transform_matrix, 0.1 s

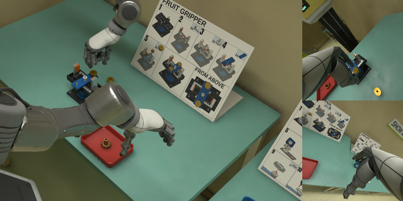R 471 -457 256, 0 0 -100, 100 0 0, 104, tips 9 -10 133, 25 112 135, 7 113 135, -11 113 131. L 537 23 129, 0 1 -100, 100 1 0, 20, tips 14 -25 134, 16 -77 135, 7 -46 77, -11 -43 69. Base. Camera 92 -1075 1132, 38 60 -70, 89 -45 9
right matrix: 0.000 1.000 -0.003 0.471 1.000 0.000 0.003 -0.457 0.003 -0.003 -1.000 0.256; gripper: 0.104; thumb: 0.009 -0.010 0.133; index: 0.025 0.112 0.135; middle: 0.007 0.113 0.135; ring: -0.011 0.113 0.131
left matrix: -0.012 1.000 0.001 0.537 1.000 0.012 0.005 0.023 0.005 0.002 -1.000 0.129; gripper: 0.020; thumb: 0.014 -0.025 0.134; index: 0.016 -0.077 0.135; middle: 0.007 -0.046 0.077; ring: -0.011 -0.043 0.069
base: 0.000 0.000 0.000

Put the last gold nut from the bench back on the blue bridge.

right matrix: 0.000 1.000 -0.004 0.472 1.000 0.000 0.003 -0.457 0.003 -0.004 -1.000 0.256
left matrix: -0.353 0.936 -0.001 0.560 0.936 0.353 -0.003 0.031 -0.002 -0.002 -1.000 0.121; middle: 0.007 -0.047 0.080; ring: -0.011 -0.044 0.071
